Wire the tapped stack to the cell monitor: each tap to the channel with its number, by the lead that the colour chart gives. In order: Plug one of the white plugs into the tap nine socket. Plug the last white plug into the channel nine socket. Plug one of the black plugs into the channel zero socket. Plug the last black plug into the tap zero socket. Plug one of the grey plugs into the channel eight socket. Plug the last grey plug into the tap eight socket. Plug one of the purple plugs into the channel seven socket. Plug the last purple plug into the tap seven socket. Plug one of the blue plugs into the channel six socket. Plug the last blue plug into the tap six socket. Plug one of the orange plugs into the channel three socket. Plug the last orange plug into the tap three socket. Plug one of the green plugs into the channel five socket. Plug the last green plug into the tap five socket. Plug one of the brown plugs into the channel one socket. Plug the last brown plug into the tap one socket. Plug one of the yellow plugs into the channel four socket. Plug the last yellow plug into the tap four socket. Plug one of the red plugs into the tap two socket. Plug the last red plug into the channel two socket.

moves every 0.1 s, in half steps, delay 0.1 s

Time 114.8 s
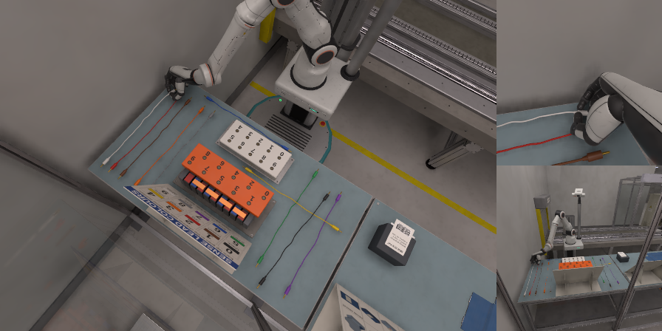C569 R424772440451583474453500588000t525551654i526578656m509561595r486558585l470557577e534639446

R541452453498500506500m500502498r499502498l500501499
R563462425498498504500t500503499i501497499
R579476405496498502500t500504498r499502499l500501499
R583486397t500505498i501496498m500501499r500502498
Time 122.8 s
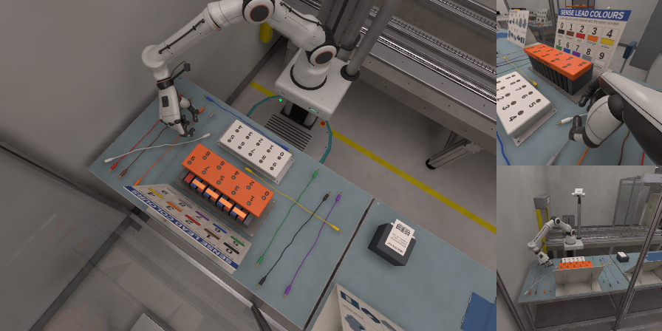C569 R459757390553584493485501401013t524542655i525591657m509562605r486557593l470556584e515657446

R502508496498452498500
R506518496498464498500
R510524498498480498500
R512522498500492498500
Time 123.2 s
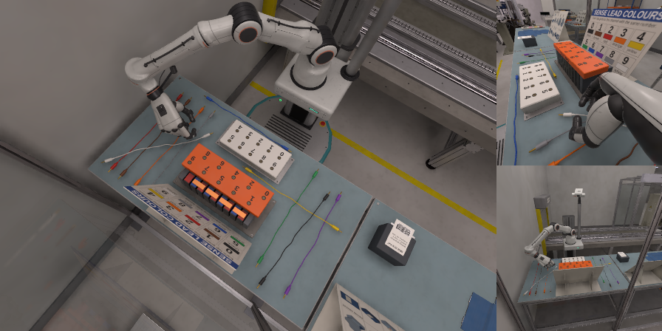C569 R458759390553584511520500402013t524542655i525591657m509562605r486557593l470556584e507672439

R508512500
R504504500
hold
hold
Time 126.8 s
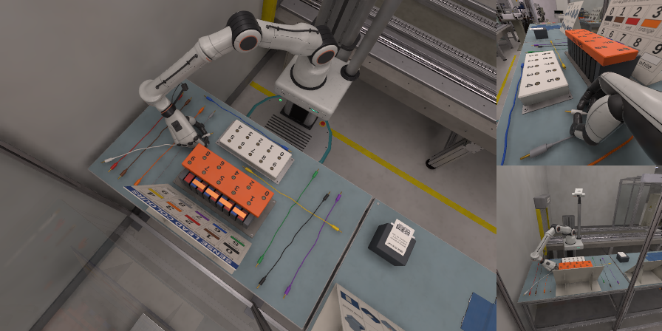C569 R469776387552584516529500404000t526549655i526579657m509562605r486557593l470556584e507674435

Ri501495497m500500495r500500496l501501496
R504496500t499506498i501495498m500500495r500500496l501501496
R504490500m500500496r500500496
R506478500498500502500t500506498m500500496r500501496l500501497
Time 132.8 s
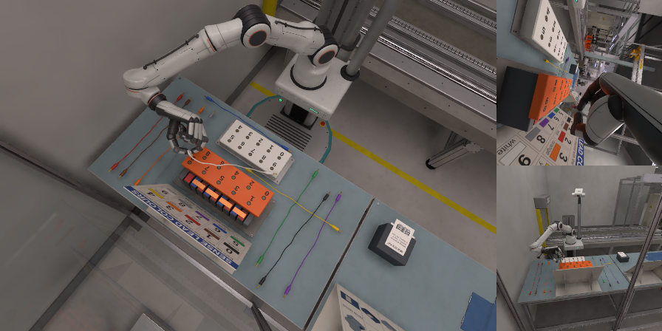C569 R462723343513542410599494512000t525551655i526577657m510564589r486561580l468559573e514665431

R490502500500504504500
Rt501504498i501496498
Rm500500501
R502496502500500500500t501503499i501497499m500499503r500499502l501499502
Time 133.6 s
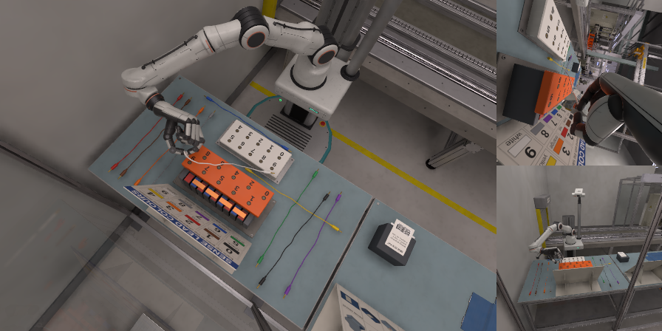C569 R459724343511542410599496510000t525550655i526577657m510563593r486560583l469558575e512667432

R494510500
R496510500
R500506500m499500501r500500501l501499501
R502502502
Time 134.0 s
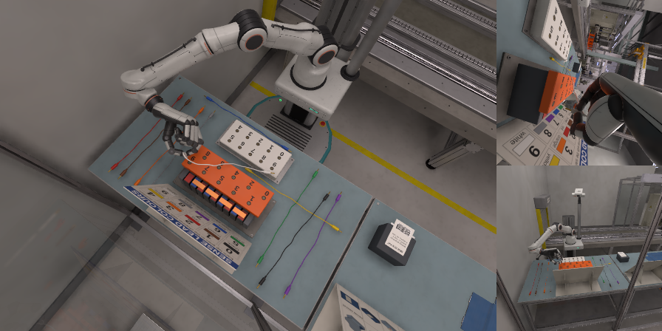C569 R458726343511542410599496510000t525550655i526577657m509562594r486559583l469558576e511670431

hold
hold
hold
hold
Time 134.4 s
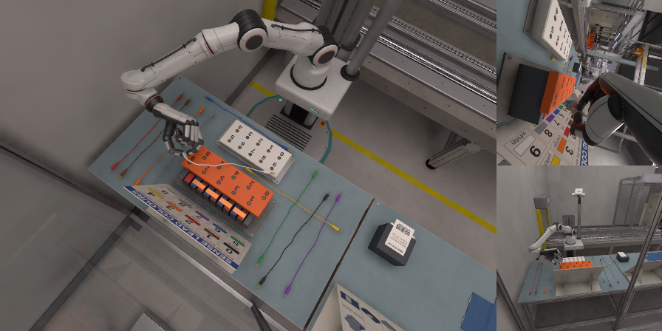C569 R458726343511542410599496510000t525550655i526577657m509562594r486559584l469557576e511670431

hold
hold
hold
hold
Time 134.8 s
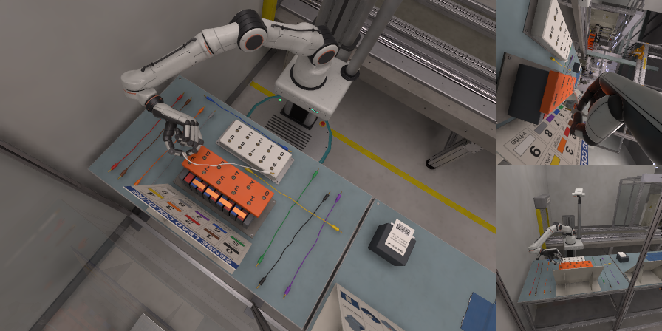C569 R458726343511542410599496510000t525550655i526577657m509562594r486559584l469557576e511670431

hold
hold
hold
hold
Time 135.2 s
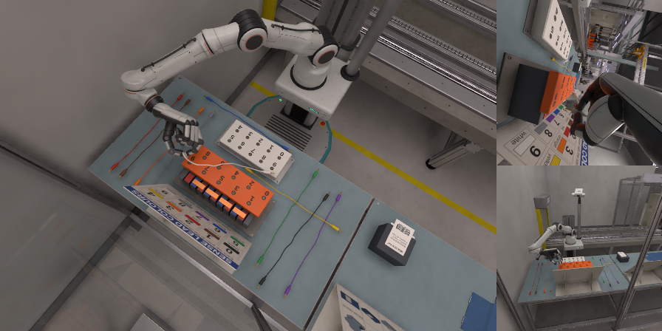C569 R458726343511542410599496510000t525550655i526577657m509562594r486559584l469557576e511670431

hold
hold
hold
hold
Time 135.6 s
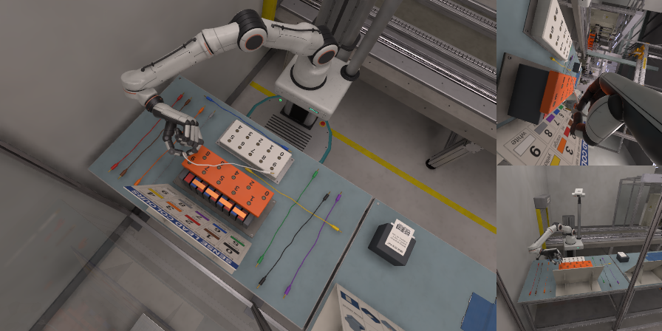C569 R458726343511542410599496510000t525550655i526577657m509562594r486559584l469557576e511670431

hold
hold
hold
hold
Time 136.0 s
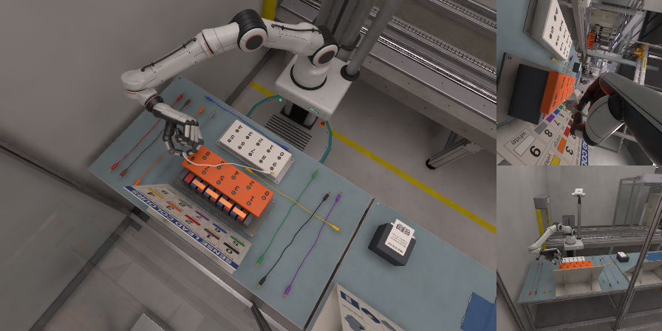C569 R458726343511542410599496510000t526550655i526577657m509562594r486559584l469557576e511670431

hold
hold
R504502500i501496498
R506506500498500502500t500506497i501494496m500501500
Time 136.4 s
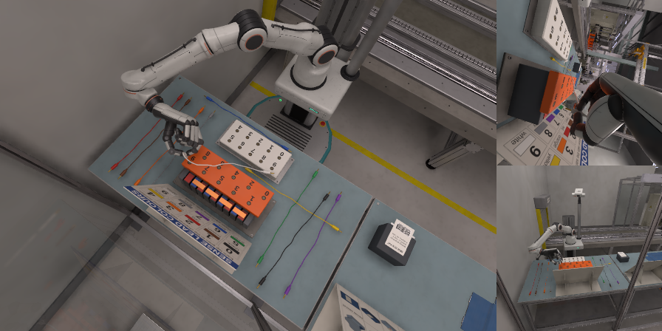C569 R458726343511542410599496510000t525550655i526577657m509562594r486559584l469557576e511670431

R508516500496500504500t501508496i502492495m500501498r500501498l500501498
R510522500494500504500m500501497r500501497
R508524500494500504500t501509497m500501496r500501496l500501497
R506522500l500501498
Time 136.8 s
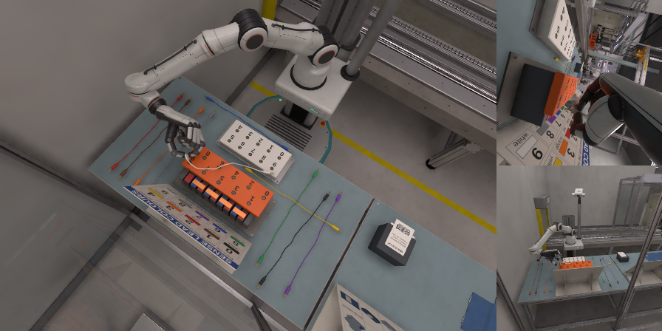C569 R459731343510539409599498510000t526550655i527577657m509563592r486560582l469558575e511669431

R504516502t501510496i501491495r499501498
R502512502t501509496i501491496m500500499
R502510502
R502508500l501500499
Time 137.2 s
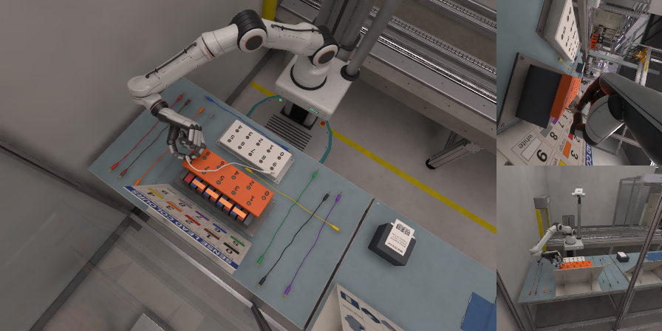C569 R459735343510539408599499510000t526551655i526577657m509564589r485561580l468559573e511670431

R502508500
R502506500
R504504502
R504502502
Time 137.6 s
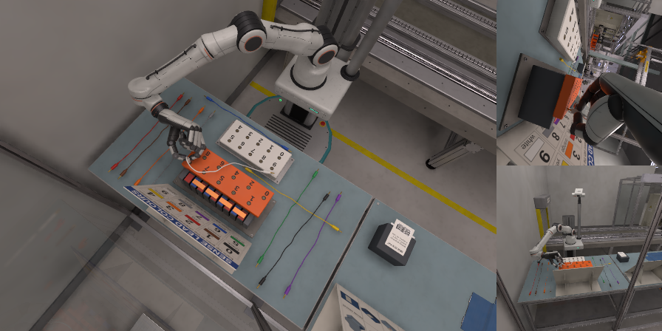C569 R459736343510539408599499510000t525551655i526577657m509564589r485561580l469559572e511671431

Rt501511495i502490494
Rt502512494i502488493
Rt502514493i503487492
Rt502516492i503485491
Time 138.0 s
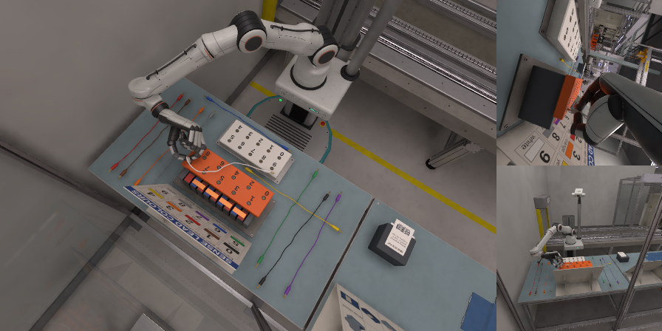C569 R459736343510539408599499510000t525551655i526577657m509564589r485561580l469559572e511671431

Rt503518491i504483490
Ri503483489
R502504502t503517491i504484490
R502510502t503518490i504483489
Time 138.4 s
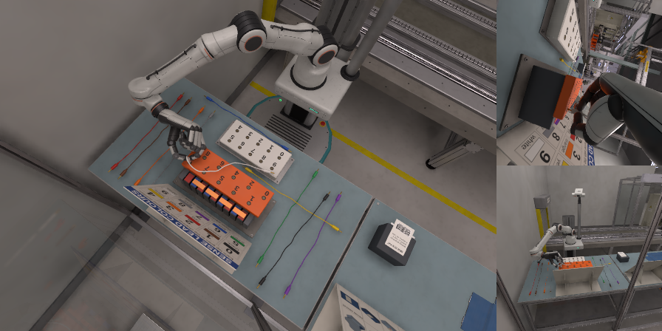C569 R459736343510539408599499510000t525551655i526577657m509564589r485561580l469559572e511671431

R502516502
R502518502
R502516502
R502520502
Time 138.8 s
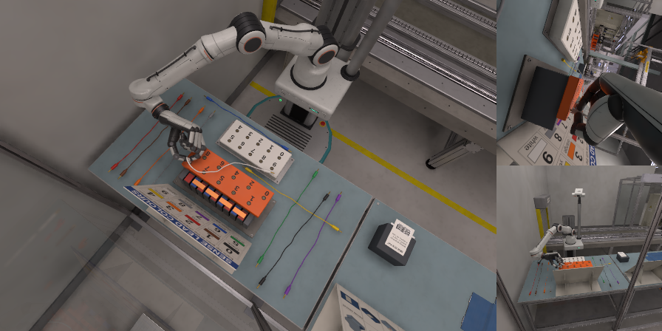C569 R459738343510539408599499510000t524551655i526577657m509564589r485561580l469559572e510672431

R502522502
R502522502
R502518502
R502518502t505518491
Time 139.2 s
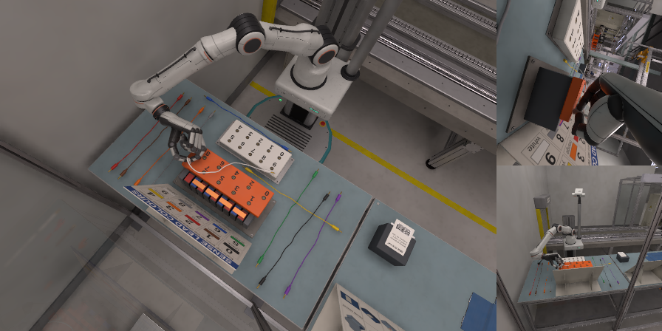C569 R459741343509538408599500510000t521552654i526578657m509564589r485561580l469559572e510673431

hold
hold
hold
hold
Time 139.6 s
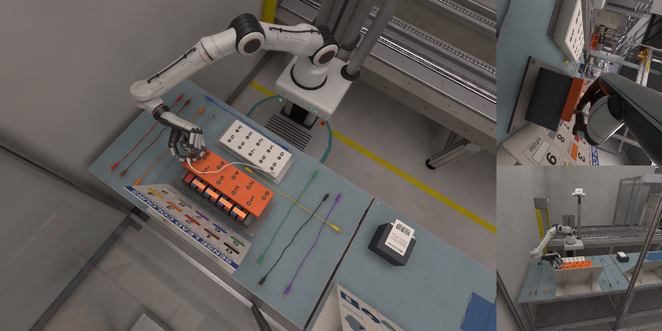C569 R459741343509539408599500510000t521552654i526578657m509564589r485561580l469559572e510673431

R502512502t506516492i504483490
R502506502t503508497i502491496
R502498502t500499500i500499500l500500501
Ri500501500l500500501
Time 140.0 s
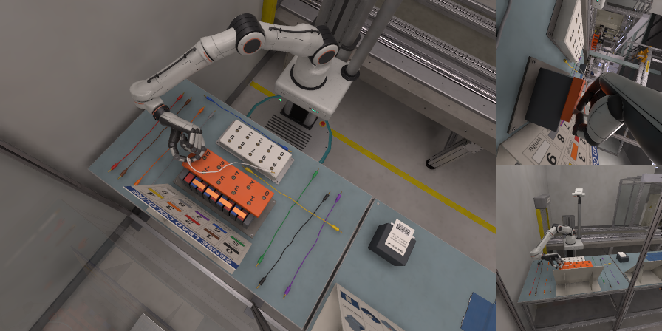C569 R459741343510539408599499510000t521552654i526578658m509564589r485561580l469559572e510673431

Rt500498500i500502500l501500500
R502498500t500498500i500503500l501500499
Rt500496500i499504500
R502496502t502491500i499511499m500499507r500500504l500500503
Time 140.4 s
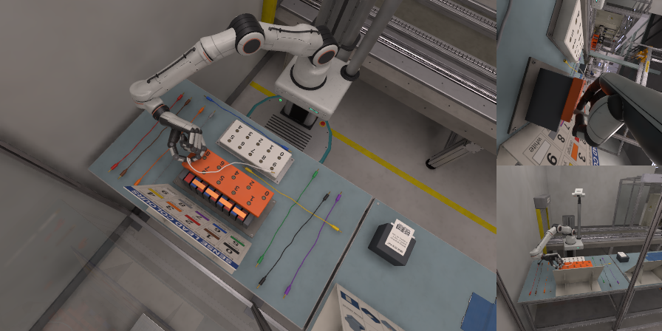C569 R459741343510539408599499510002t520549654i526580658m509564589r485561580l469559572e510673431

Rt503493500i499510499m500499508r500499506l501498505
Rt503497500m500500508r501495507l501497509
Rm500500508r500497508l501499504
Rm500499507r500501505l500500502
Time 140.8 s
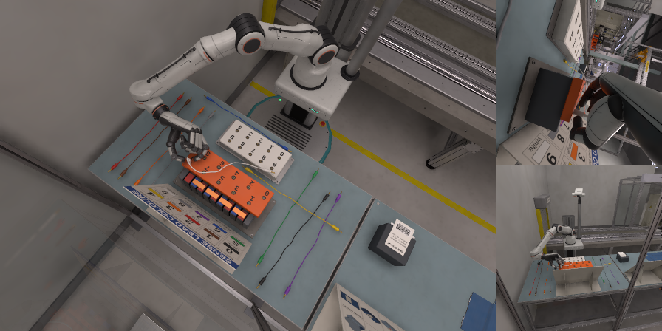C569 R459741343510539408599499510013t523542654i525591657m509563598r486557587l469556579e510673431

Rm500500503r500501505l501500502
R502498502m500500503
R502494508500502500500l501500502
R502490518500504498500r500499501l500500502
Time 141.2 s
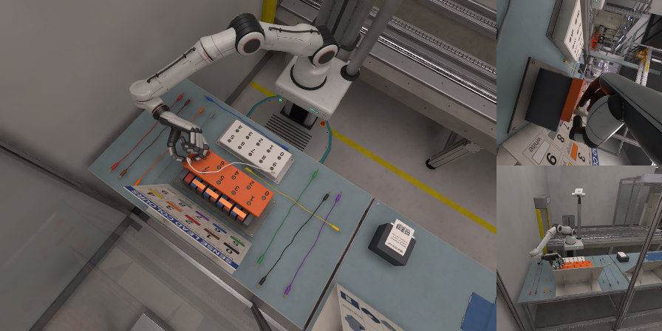C569 R459741343510539408599499510013t524543654i525591657m509562604r486558593l470556582e510673431

R502482528502506496500
R504476534504508494500l500499502
R517466542510516484500l501499501
R529460544518524474500
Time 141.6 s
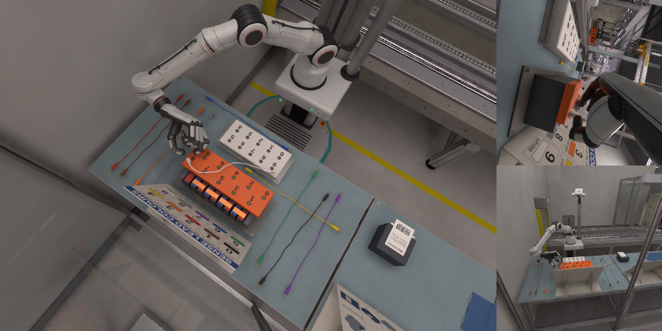C569 R459737349506541409600495504013t524543654i525591657m509562605r486557594l469556584e511668434

R540462535524530466500
R548472519528530464500
R552480511529530462500
R552484507529528462500
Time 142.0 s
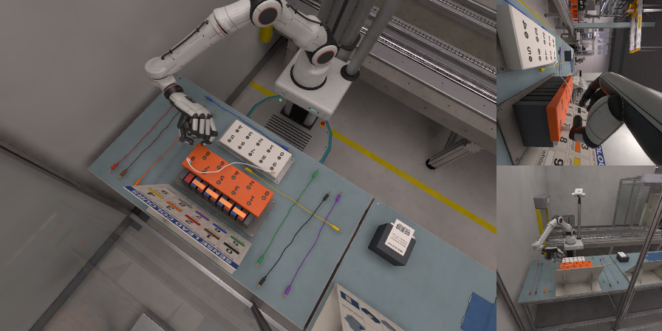C569 R467731356497557418593472478013t524543654i525591657m509562605r486557594l470555584e521652440

R552490503529528460500
R552490499529530460500
R554494499527530462500
R554494499526530464500
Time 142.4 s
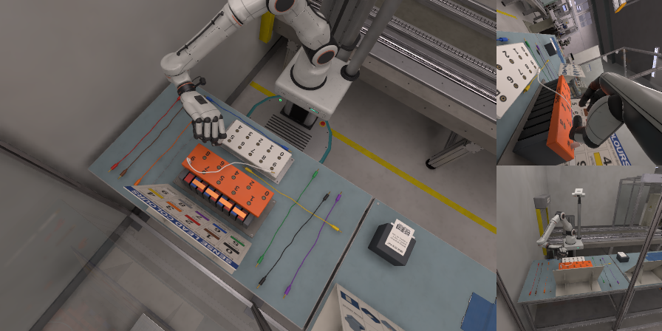C569 R478730357500573432573454450013t524543654i525591657m509562605r486557594l470555584e532642442

R554498497527530462500
R556500497527530462500
R558502495526532464500
R556502495526532464500
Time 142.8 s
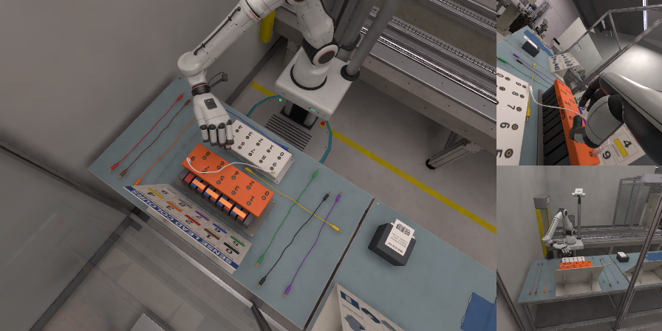C569 R490731356508584447544449426013t524543654i525591657m509562605r486557594l470555584e543634443

R558506495524534464500
R556508495524534466500
R560512495524534466500
R560514495524536466500
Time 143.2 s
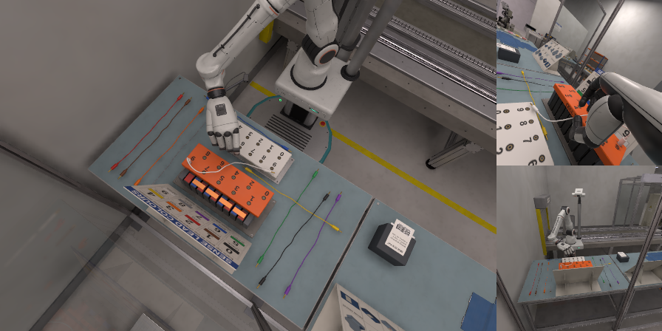C569 R503733355521589460509458410013t524543654i525591657m509562605r486557594l470555584e554629445

R562518495524536466500
R562522495524536468500
R564530495524536468500
R562536495522534470500
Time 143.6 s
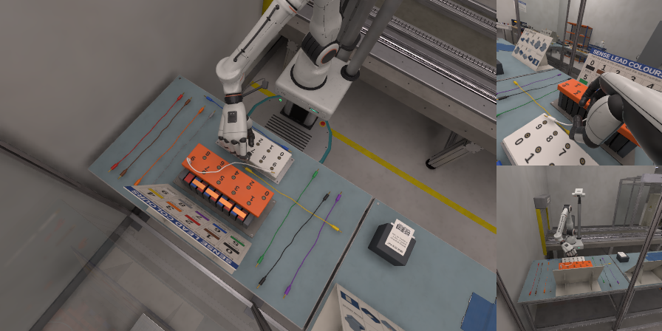C569 R517738354536588469474477406013t524543654i525591657m509562605r486557594l470555584e564625447

R554546493520526474500
R542550493518518480500
R524542494512508486500
R512528498506502494500
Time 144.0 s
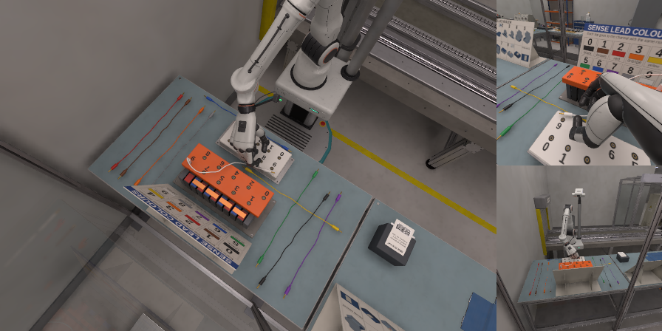C569 R528748352547584474455498411013t524543654i525591657m509562605r486557594l470555584e567625446

R504514500
hold
hold
hold
hold
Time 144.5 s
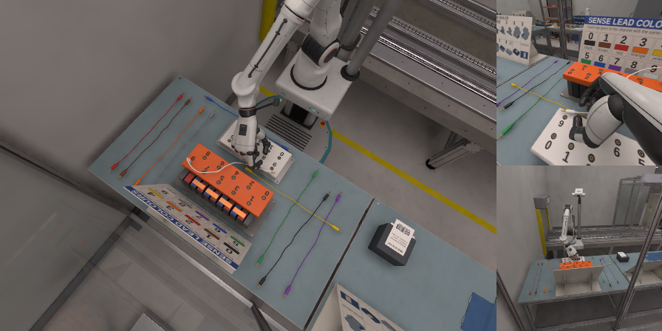C569 R529751352548584475455500411013t524543654i525591657m509562605r486557594l470555584e565626444

R502500496500502500500
R506504488500506500500
R512510478500514500500
R516516470498522500500
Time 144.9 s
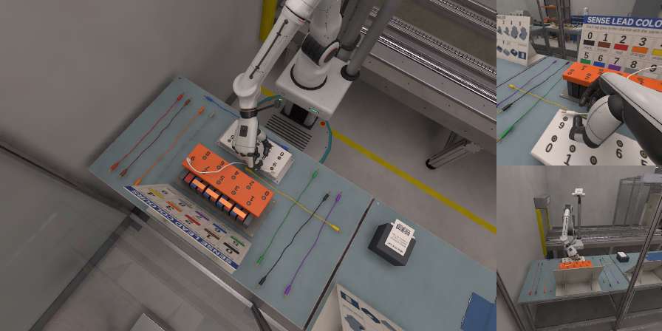C569 R530752350548584474452500412013t524543654i525591657m509562605r486557594l470555584e566626444

R516524472498530500500
R514530476500536500500
R512532486500532500500
R508534496500520502500
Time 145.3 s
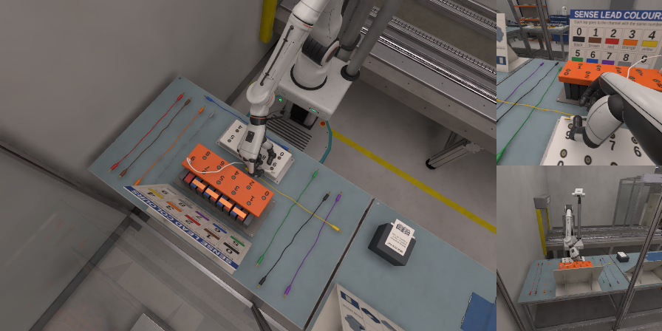C569 R533757343542583464434500425013t524543654i525592657m509562605r486557594l470555584e568626442

R502530502500510502500
R500524502
R500514500
R500510500
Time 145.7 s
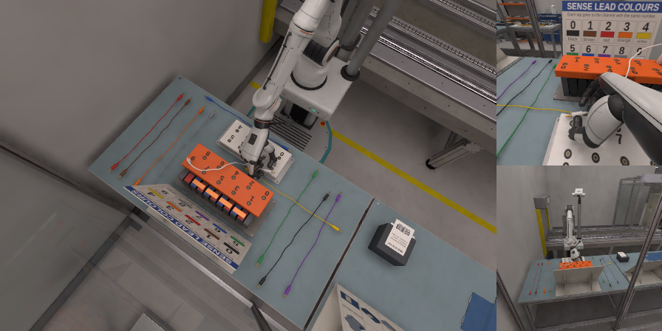C569 R533764343539584461429500429013t524543654i525592657m509562605r486557594l470555584e566627438

R500506502
R500502502
Ri500499500
hold
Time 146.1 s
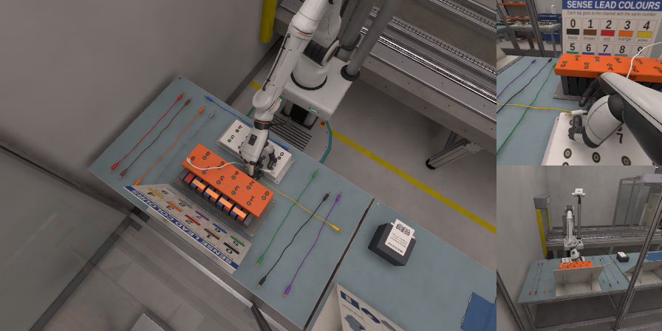C569 R533765343538584461429500430012t524543654i525591657m509562605r486557594l470555584e565627437

Rt500499501
hold
R500498502
hold
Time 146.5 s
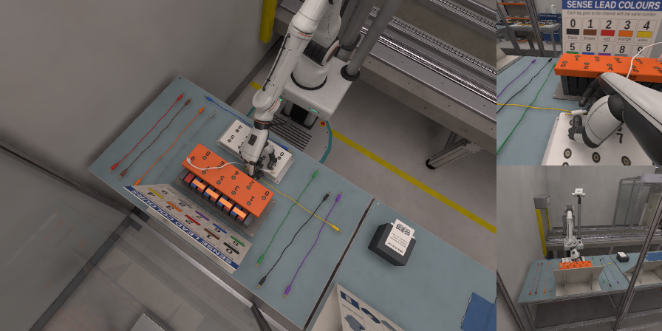C569 R533765343538584461429500430012t525543654i525591657m509562605r486557594l470555584e565627437

hold
R500498500t499503500i500496500
Rt500505500i501494500
hold
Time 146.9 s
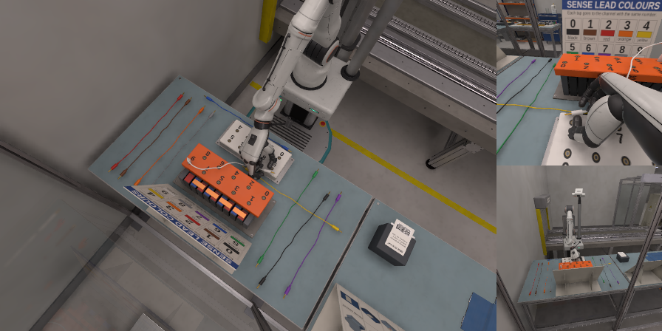C569 R533765342538584461429500430010t524544655i525589657m509562605r486557594l470555584e566627437

Rt500503500i500494500
Rt500502500i500494500
Rt500502500i501494500
Rt500503500i501494500
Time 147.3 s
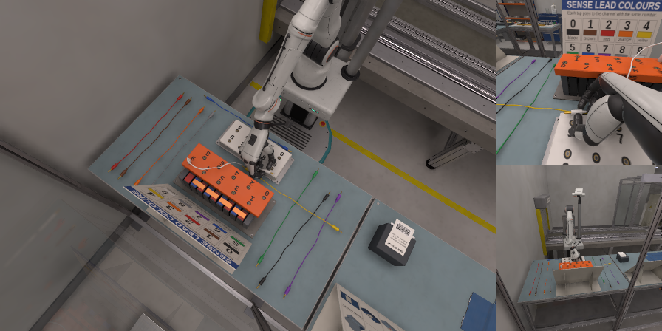C569 R533765342538584461429500430002t525548655i525582657m509562605r486557594l470555584e565627437

Rt500500499i500498499
Rt500503498i500496497m500500498r500500498l500500499
Rt500506497i501494496m500499495r500500496l501500496
R502496502r500500496l501501496
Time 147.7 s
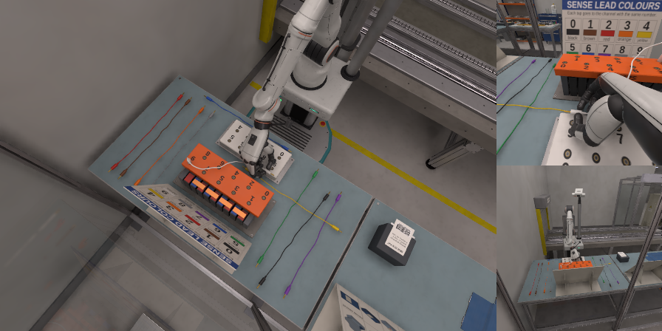C569 R533765342538584461429500430000t525549654i526578656m509562604r486557593l470555583e565627437

R502490502498498502500m500500495r500500496l501501496
R500484502498494506500t501504499i501496499m500500495r500500496l501501496
R500476502496488510500t500502500i500498500r500501496
R502468500494482514500t500503499m500500496r500501496l500501497
